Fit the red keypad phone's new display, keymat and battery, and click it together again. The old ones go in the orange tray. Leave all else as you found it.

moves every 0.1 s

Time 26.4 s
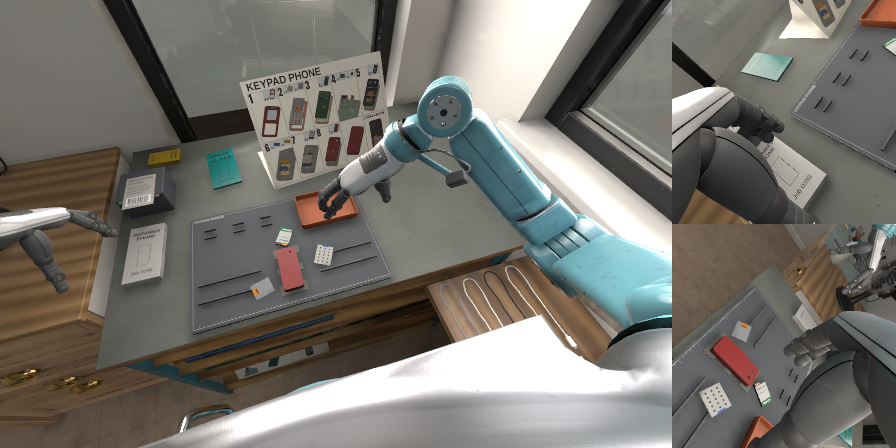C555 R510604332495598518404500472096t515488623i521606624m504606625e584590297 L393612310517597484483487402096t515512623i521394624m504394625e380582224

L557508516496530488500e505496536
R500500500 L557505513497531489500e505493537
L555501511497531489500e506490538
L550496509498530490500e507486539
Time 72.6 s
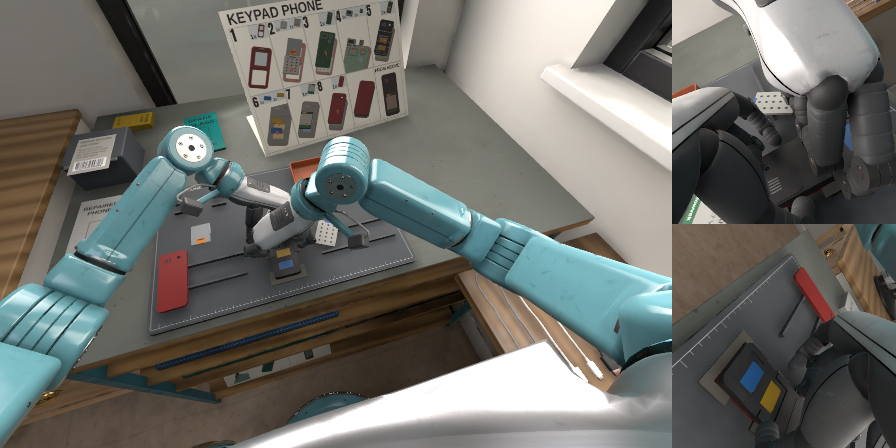C555 R476615314494598519404500472034t515513610i515581612m506544574e565593298 L473618322509594468404500471036t516488612i518418612m506455562e418583269

L499502498
L499497499t499504501
L499494499
L500491500t500499499i499501500m500501502
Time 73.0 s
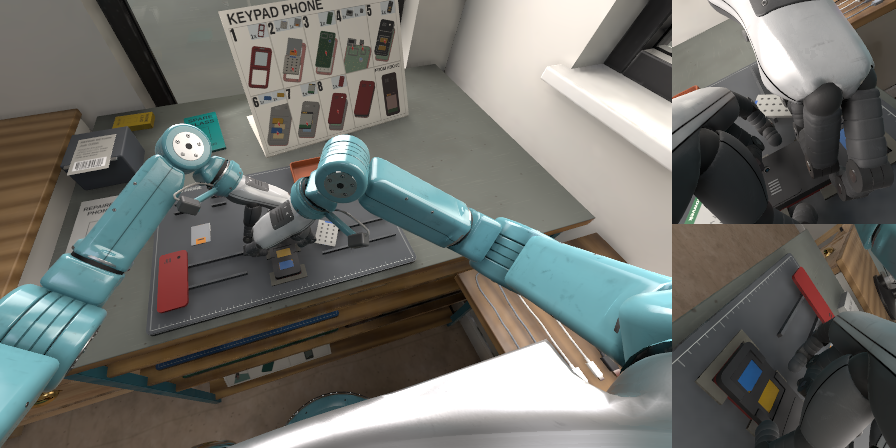C555 R476615314494598519404500472034t515513610i515581612m506544574e565592298 L473617322510594468404500471040t516492613i517418612m506455562e418583268

L500493500t500496498m500501506
Li498501500m500502507
Lm500501507
L500500500m500500506
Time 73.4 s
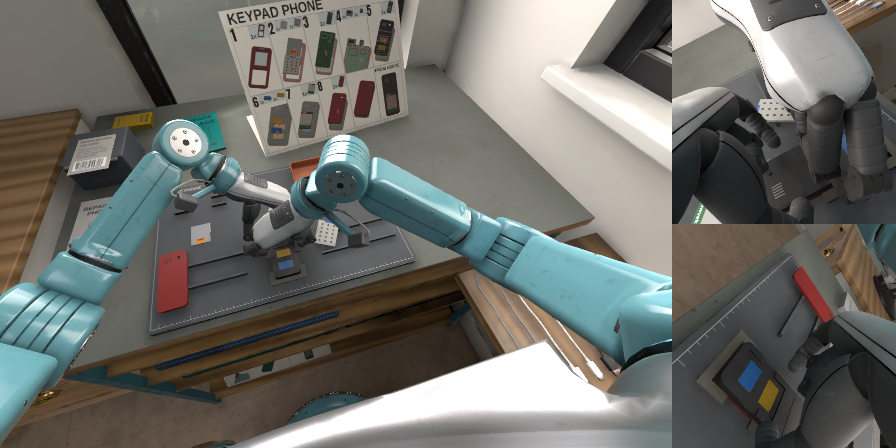C555 R476615314494598519404500472034t515513610i515581612m506544574e565592298 L473615322510594468404500471035t516488611i515419612m506457571e418583269

hold
Rt500501499i500499499 Lt500498498i500501498
R500502500t500503500i501496500 L500502500t500496500i500503499
R500504500t500501498i501499498 L501505500t500499498i500501498m500500501
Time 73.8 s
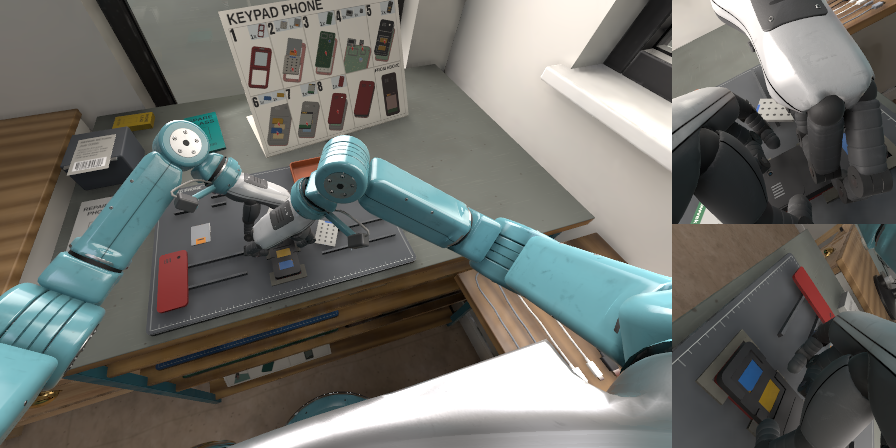C555 R476615314494598519404500472032t516514610i515579611m506544574e565592298 L473616322510594468404500471031t516485610i515421610m506457574e418583269

R500506500t500503500i501497500m500500499 L501507499t500497500i500504500m500500499
R500506500t500506500i500494499m500500497 L500506499t500502499i500499499m500499500
R500505499t500499499i500501499m500500501 L500505500t500501499
Lm500500501
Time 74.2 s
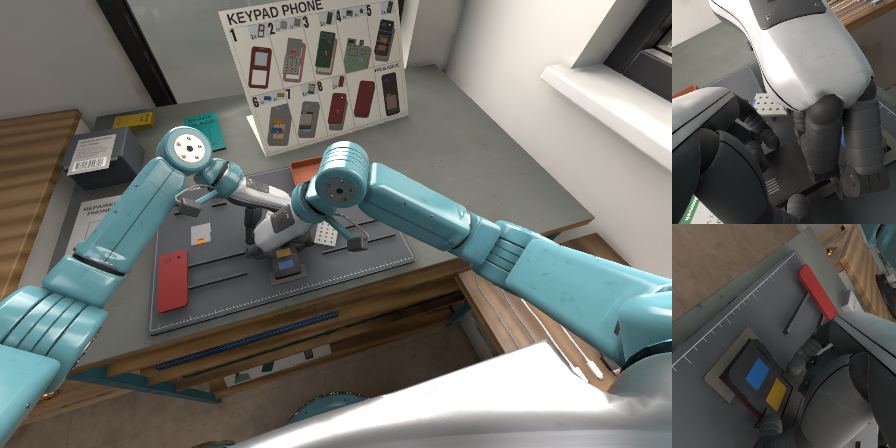C555 R476617314494598519404500472028t516517609i516577610m506543573e565593297 L473618322510594468404500471033t515486609i515421609m506456574e418584268

Rm500500502
R500502500 L500502500
R500504500 L500504500
R501505500 L500505500
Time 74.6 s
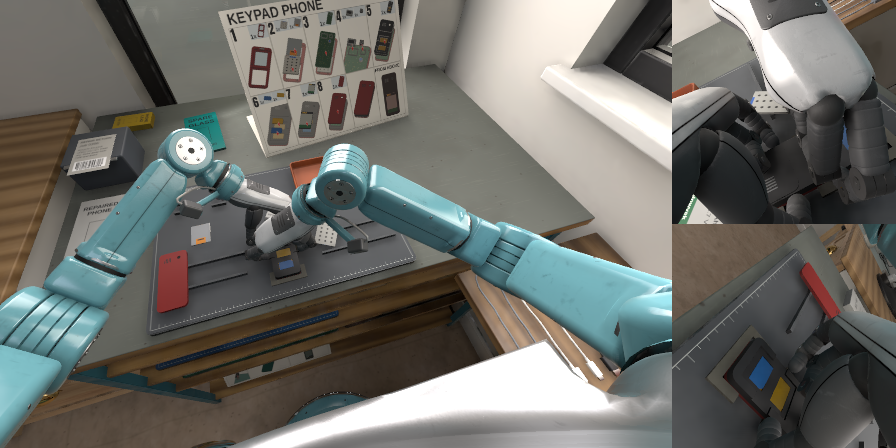C555 R476618314494598519404500472032t516514608i516580609m506544575e566594297 L473619322510594468404500471033t515486608i515420609m506456574e418584268

R500504500 L500504500
R500500500 L500500500
hold
Lt500500501
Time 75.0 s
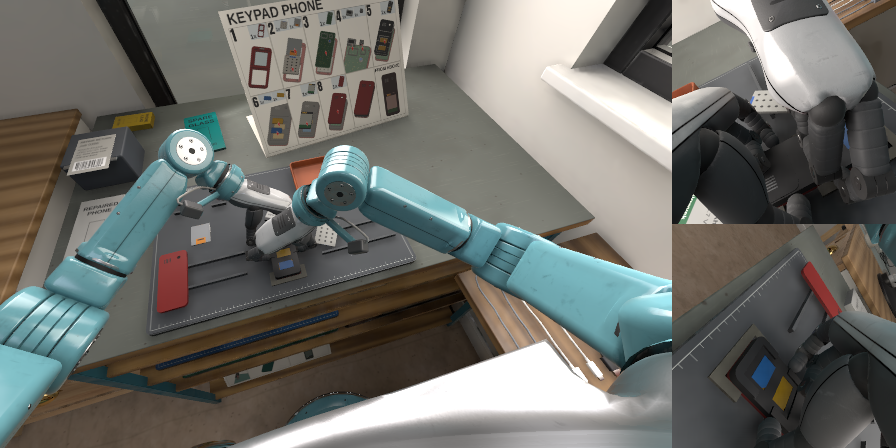C555 R476619314494598519404500472032t516514608i516580609m506544575e566594297 L473619322510594468404500471033t516486608i515420609m506456574e418584268

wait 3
Rt500501499i500499498 L500502500t500499499i500501499
Rt501505498i501495498 Lt501495498i501505499
Li501505499
Rt501504499i499500500 Lt500496499
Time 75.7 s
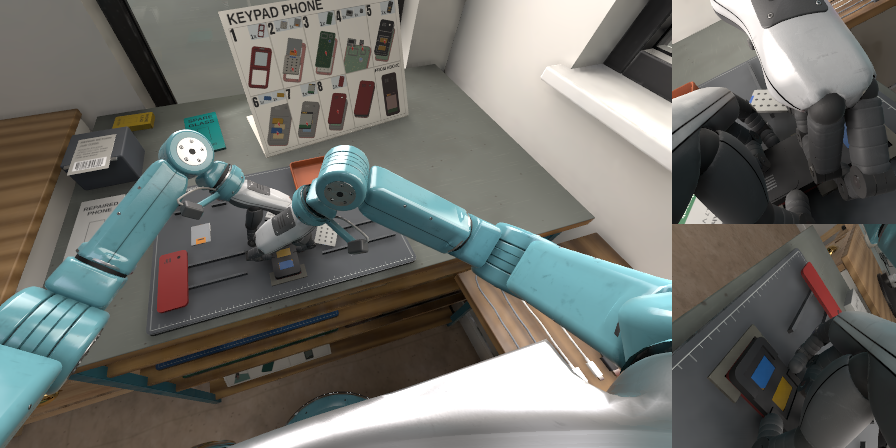C555 R476618314494598519404500472027t516518607i516577608m506544575e566594297 L473620322510594468404500471028t516483607i516423608m506456574e418584268

Rt500503499i500497499m500500499
Ri500496499m500500498 Lt500490499i501510497m500500497
Ri501495499m500500497 Lt501482496i503517494
Lt501480495i503518493m500500497
L500501500t502478492i504520491m500500497
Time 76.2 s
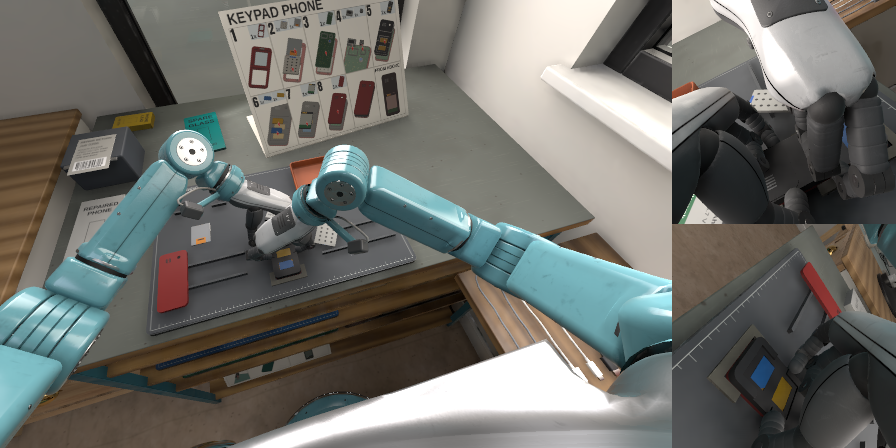C555 R476618314494598519404500472026t516519606i516577607m506544572e566594297 L473620322510594468404500471026t516482607i516424608m506456571e418584268

Rt500503500i501495499m500500499 Lm500500497
Rm500500499 L500503499i503521491m500500497
Rt500504500i501494499m500500499 L500505499m500500497
Rt500505499m500500499 L500508499
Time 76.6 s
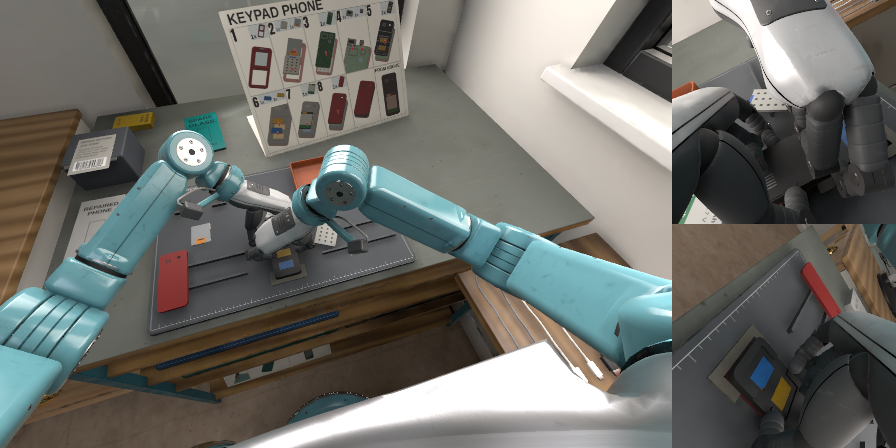C555 R476618314494598519404500472026t516519607i516576607m506544571e566594297 L473620322510594468404500471026t517481607i516424608m506456567e418584268

Rt500506499i501493498m500500498 L500510499m500500497
Ri501492498 L499512499
Rt500507499 L499514499t501479493m500500497
Rt500508498i501491497m500500499 L499514499
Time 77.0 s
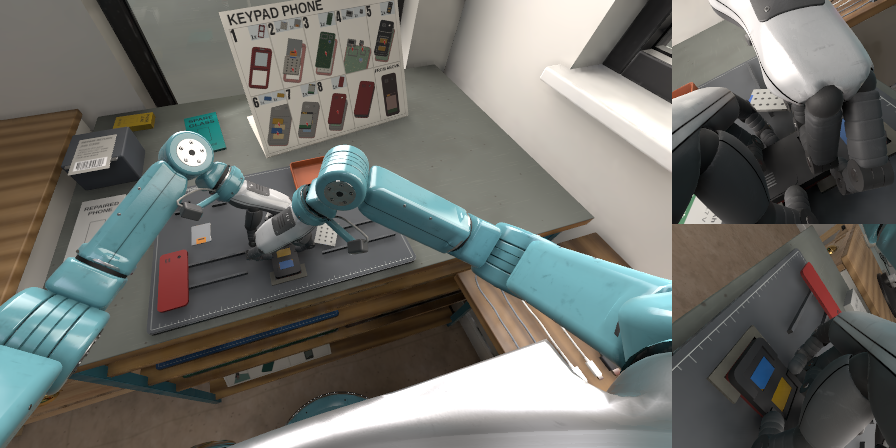C555 R476618315494598519404500472026t516519607i516576608m506544569e566594297 L473620322510594469404501472026t517481606i516423608m506456564e418584268

Rm500500499
Rt501509498i502490497m500500498 Lm500499499
Ri502489497
hold
Rt501511497i502488496
hold
R500500501t501512497i502487496m500501499
R500499501i502486496
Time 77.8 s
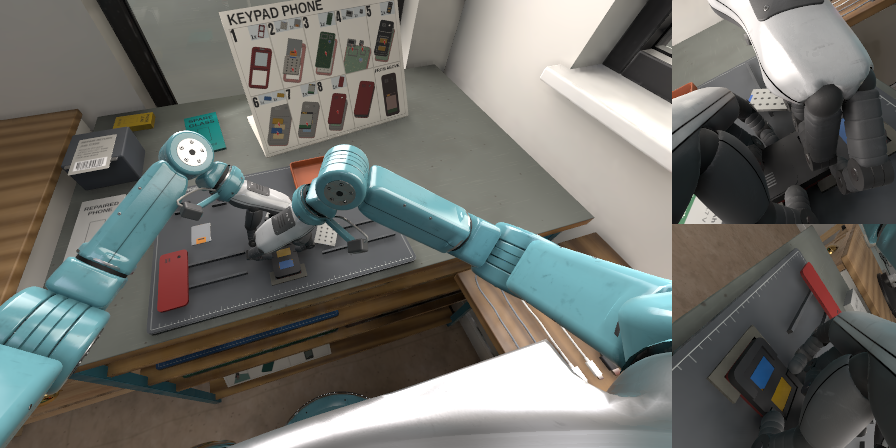C555 R476618315494598519404500472026t516519607i516576608m506544566e566594297 L473620322510595469404501472026t518481606i516423607m506455563e418584269

R500498501t501513496i502486495
R500497501t501514496i502485495m500500499
R500496501
R500495501t501515495i503484494
R500494501
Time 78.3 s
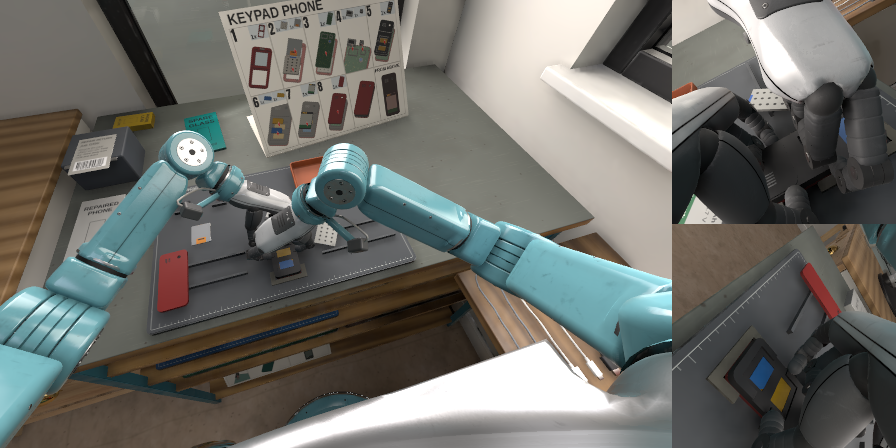C555 R476618315495598519404500472026t516519607i516576608m506544565e565593297 L473620322510595469404501472026t518481606i516423607m506455563e419584268

R500493501t501516495i503483493m500500499
hold
R500497500t501517493i503482492m500500499
hold
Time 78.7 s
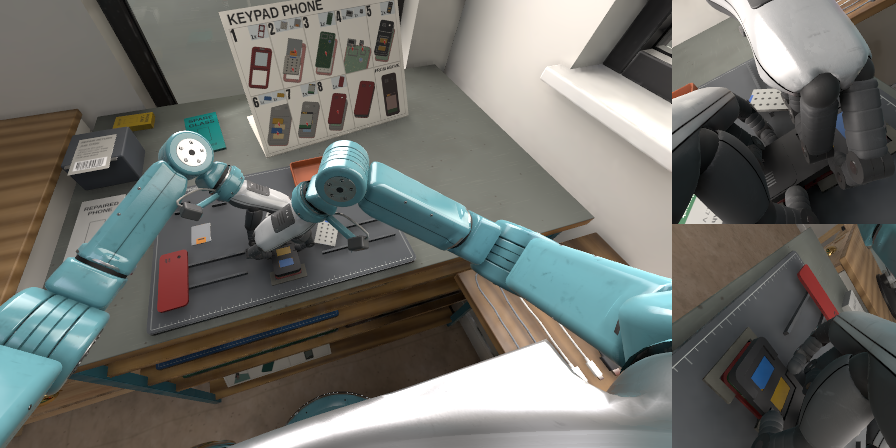C555 R476617315494598519404500472026t516519608i517576608m506544564e565593298 L473620322510595469404501472026t518481606i516424608m506455563e418584268

hold
R500497500
Lt500484496i502516494
Rt501518493i502481492m500501499 L500510499t500495499i501506499
L500506499t500501500i500499500
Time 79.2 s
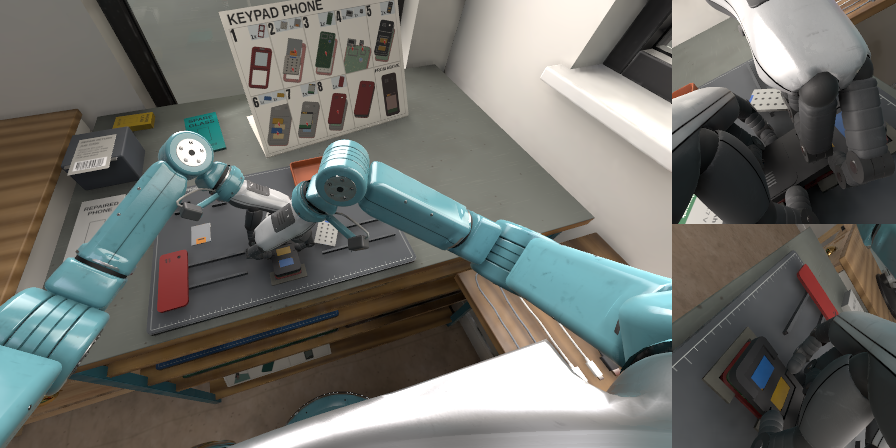C555 R476617315494598519404500472026t517520608i517576608m506545564e565593298 L473620322510595469404501472027t518481606i516424608m506455562e418584268

L501502499t499501500
L501498499t499502501i500498501
Lt499502502i499498502
L500498499499500500500t500503503i499497504
